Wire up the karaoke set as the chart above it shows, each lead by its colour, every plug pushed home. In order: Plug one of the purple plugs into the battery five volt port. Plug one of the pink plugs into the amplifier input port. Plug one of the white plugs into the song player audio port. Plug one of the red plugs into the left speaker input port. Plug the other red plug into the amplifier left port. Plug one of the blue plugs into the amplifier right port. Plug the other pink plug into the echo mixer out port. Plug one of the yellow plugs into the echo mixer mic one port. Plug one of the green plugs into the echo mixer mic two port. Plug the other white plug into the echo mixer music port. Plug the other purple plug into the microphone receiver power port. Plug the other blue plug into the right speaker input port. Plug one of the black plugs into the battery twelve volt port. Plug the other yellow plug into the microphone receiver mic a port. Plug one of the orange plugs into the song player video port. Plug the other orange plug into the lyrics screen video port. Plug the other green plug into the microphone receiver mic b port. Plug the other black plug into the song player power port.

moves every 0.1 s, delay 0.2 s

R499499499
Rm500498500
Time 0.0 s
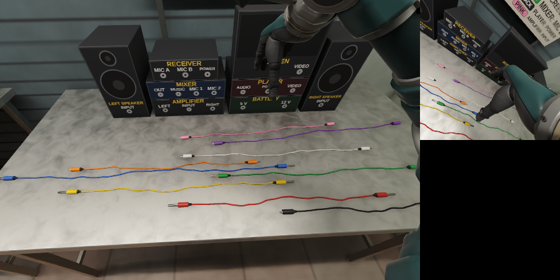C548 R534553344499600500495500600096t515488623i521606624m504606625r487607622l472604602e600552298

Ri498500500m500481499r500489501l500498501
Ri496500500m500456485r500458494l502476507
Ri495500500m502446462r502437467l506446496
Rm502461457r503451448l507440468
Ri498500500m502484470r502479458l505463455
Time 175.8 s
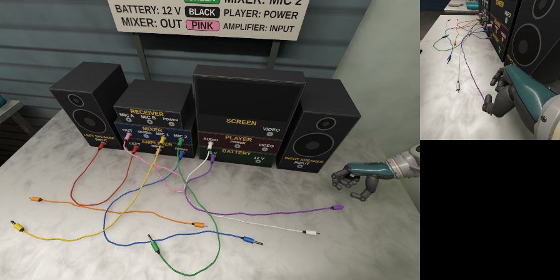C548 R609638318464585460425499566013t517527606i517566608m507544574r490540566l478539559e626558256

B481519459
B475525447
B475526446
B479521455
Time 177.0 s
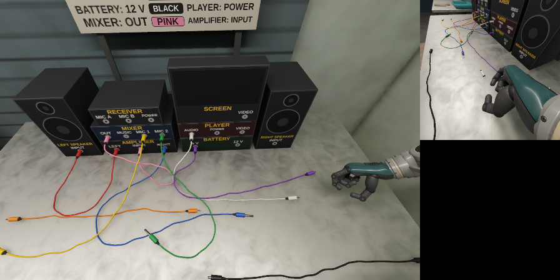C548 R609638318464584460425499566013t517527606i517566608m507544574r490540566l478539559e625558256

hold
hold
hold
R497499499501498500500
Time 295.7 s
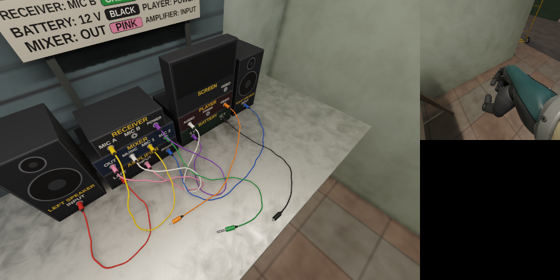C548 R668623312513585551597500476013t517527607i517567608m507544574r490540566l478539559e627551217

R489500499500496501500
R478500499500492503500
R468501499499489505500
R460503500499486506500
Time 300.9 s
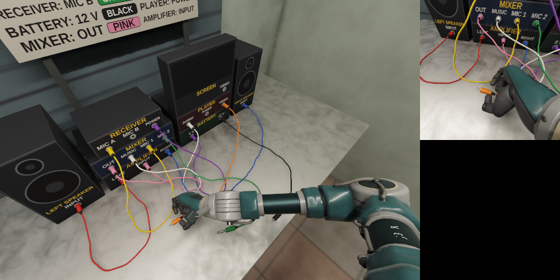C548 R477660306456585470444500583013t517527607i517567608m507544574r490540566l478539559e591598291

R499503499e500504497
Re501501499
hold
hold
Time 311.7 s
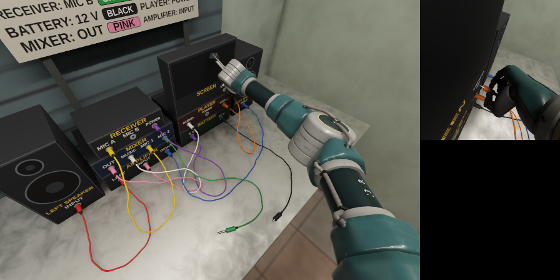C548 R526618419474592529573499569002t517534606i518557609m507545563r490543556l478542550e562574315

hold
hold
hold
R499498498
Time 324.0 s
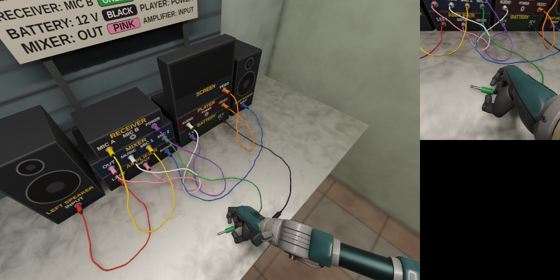C548 R520663300449585486473500596013t517527606i518566607m506543574r490540566l479539560e619594245

hold
Rt500504500i500495500
Rt500501500i501495500
Rt500497500i501495500
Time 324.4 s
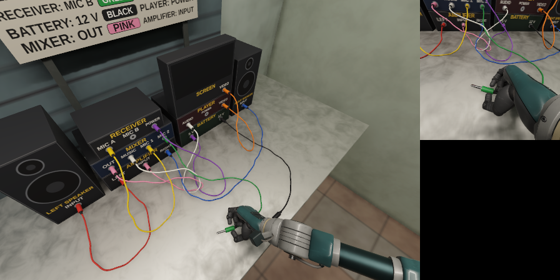C548 R520663300449585486473500596007t518531607i518562608m506543574r490540566l479539560e619594245

Ri500495500
Ri500495500
Ri500495500
R499497499t499501500i500499500
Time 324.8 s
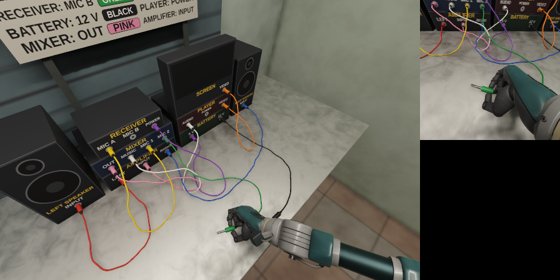C548 R520663300449585486473500596006t518529606i518556608m506543574r490540566l479539560e619594245

R499492500t500508497i501494496m500500499r500500498l500500499
R499481500501503500500t501513494i502490493m500500497r500500497l500500497e502498491
R498472499500506500500t501509496i502492495r500500497e503499485
R492467501497510500500t500506497i501493496m500500497r500500497l501500497
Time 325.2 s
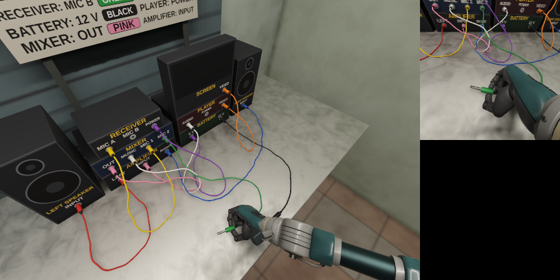C548 R520659300448585487475500597002t518532606i519555608m507543573r490540565l479539558e619593244

R485465508494514499500t500506497i501492496m500500497r500500497
R473468516489517499500m500500497r500500497l501501498
R462471522485518499500t500508495i502490494m500500497r500500497l500500498
R455472526484518500500t501509495i503488493m500500497l500500498
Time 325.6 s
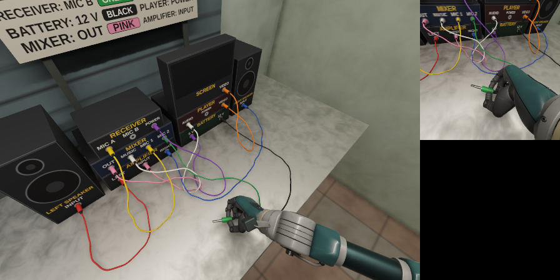C548 R514645304447584490495509599002t518533607i518556608m507543569r490540561l479540555e614601246

R452472526486518500500t501511494i503487492m500500497r500501497l500500498
R451473525490519500500t501512493i503486491m500500497l500501498
R452474523495519499500t501513492i503485490r500501498e433515554
R452474521500519498500m500501498r500501499l500501499e443493561
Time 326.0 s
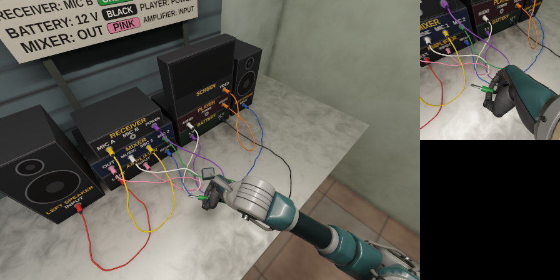C548 R495633315442581488522529593001t518533606i519556608m507543565r490541558l479540552e586621267

R453472522505519496500r500501499l500501499e447474567
R454473523509519494500m500501499r500501499e445463564
R454475523513518492500e442453559
R455481523513517491500e442450548
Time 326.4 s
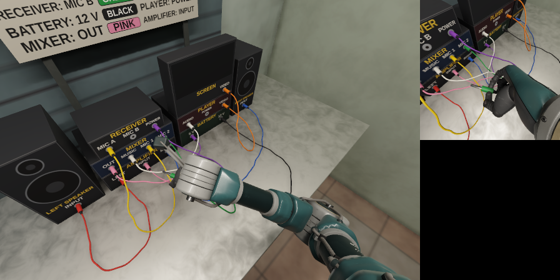C548 R475621326446584509549522584002t518534606i519556608m507545563r490542556l478542551e561612294

R457488525511516491500r499501499e442451535
R463494525508514494500e451458522
R471498524505511497500e464465514
R480501519502507499500e476473509
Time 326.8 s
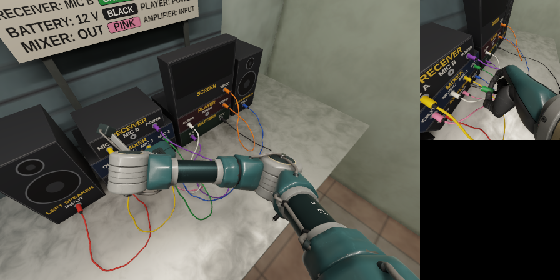C548 R458616338462586535569502572002t518534606i519556608m507545563r490543556l478542551e538592310

R488502514500504500500e485480506
R494501508500502500500e493488503
R498500502
Rt500508495i501489493
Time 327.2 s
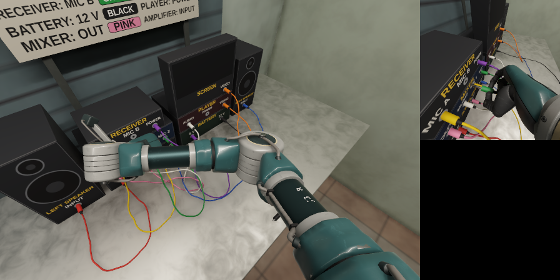C548 R451617345466586539575499566002t518534606i519556608m507545563r490543556l478542551e530583313

Rt500504497i501492495
R500500499
hold
hold
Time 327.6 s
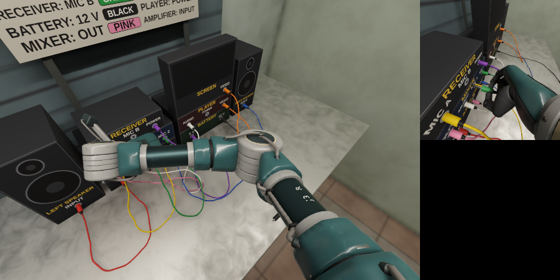C548 R451617345466586539575499566002t518533606i519556608m507545563r490543556l478542551e530583313

R499500500500501500500e499497501
R498500501500502500500e497493502
R497501503500503501500e495492502
R497501504500504501500e494493501
R498501503500503500500e495493501
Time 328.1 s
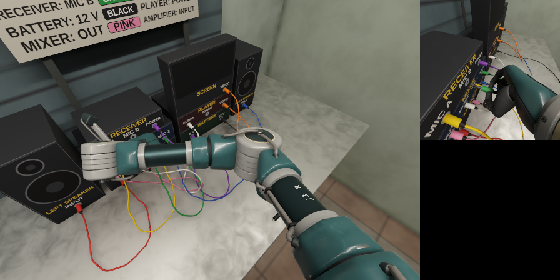C548 R451617346467585540577500564002t518533606i519556608m507545563r490543556l478542551e528580314

R498500502e497491502
R498499502500501500500e497491502
R497499502e496493501
R497500502e498491502
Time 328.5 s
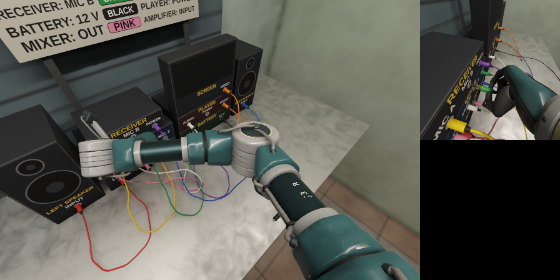C548 R450617347468585541579500562002t518533606i519556608m507545563r490543556l478542551e527577314

R498499502e498491502
hold
hold
R500500499
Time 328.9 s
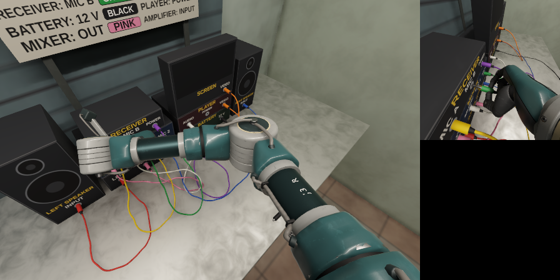C548 R449617348468585541579500561002t518533606i519556608m507545563r490543556l478542551e526574315

hold
hold
R501500499
hold
hold
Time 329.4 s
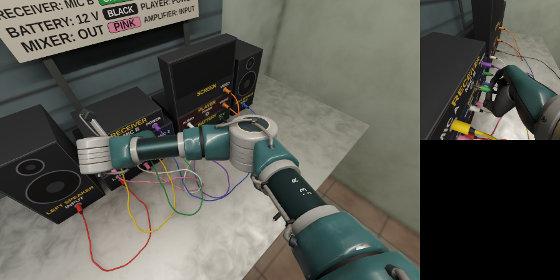C548 R449617348468585541579500562002t518533606i519556608m507545563r490543556l478542551e526574315

hold
R500498500t500505497i501491495
R499496500e499494501
R498495501t500507496i502490494e499489502
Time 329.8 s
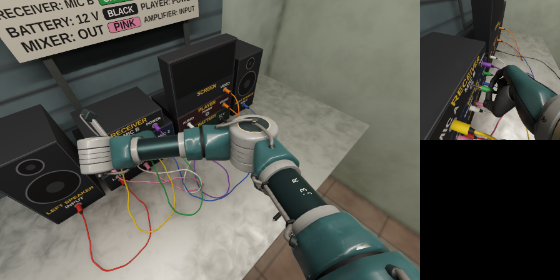C548 R449617349468585541579500562002t518533607i519556608m507545563r490543556l478542551e526574315

R498496501t501509495i503488493e499489502
R498498501t500506496i501490494e498493501
R497499501e497496500
R497499502
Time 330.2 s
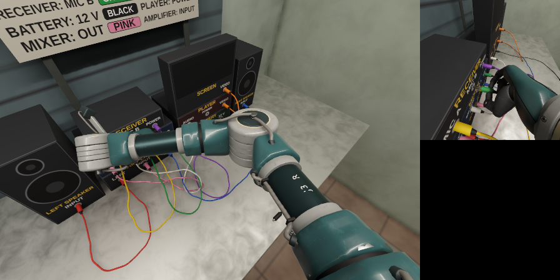C548 R448616349468585541579500562002t517533607i518556608m507545563r490543556l478542551e525570315

R497499503
R496499503t501507496
R495499503t502508495i503488493
R496499503t502510494i503486492
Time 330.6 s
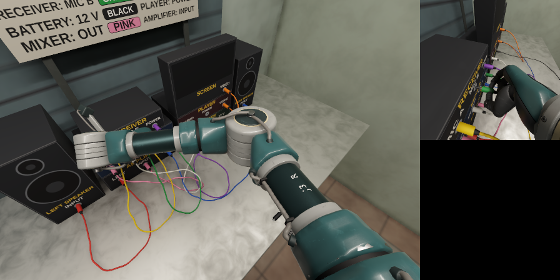C548 R447616351468585541579500562002t517533606i518556608m507545563r490543556l478542551e523569316

R496499503t502512493i503485490
R496499503t502514492i504483489
R495499504t503516490i504482487
R494500505
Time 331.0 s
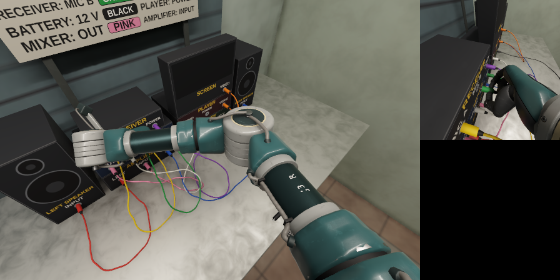C548 R446616352468586541579500561002t517534606i519556608m507545563r490543556l478542551e522569315

R493500505t503515491
R493499506
R493498505
R493499505
